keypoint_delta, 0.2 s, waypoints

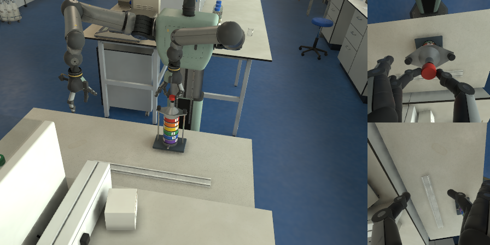R -434 821 1257, 0 100 0, 33 0 94, 79, tips 0 -49 145, 23 102 129, 0 47 147, -23 101 131. L -2 832 1402, 0 100 0, 95 1 -32, 26, tips 0 23 144, 23 -78 145, 0 -21 146, -23 -79 145. Base. Camera 1162, 4 58 81, 100 -7 0

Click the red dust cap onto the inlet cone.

R500500500498500496501500505t500500500i500499500m500500500r500502498 L500501500486499505514500496t500476490i500499500m500536481r500500499 B500500500
